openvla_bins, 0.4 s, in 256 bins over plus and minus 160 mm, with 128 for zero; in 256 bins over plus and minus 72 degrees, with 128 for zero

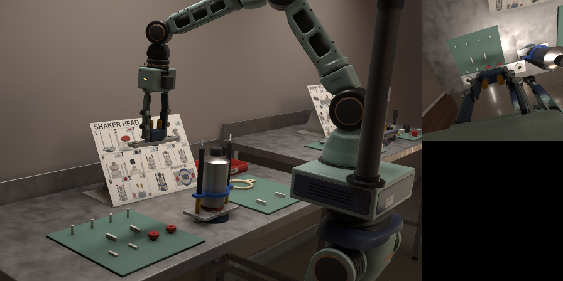R -163 -28 1495, -7 97 22, 63 -12 76, 55. Base. Camera 619, 7 -97 -22

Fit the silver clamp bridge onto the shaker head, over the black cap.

184 100 168 128 128 128 84 128 128 128
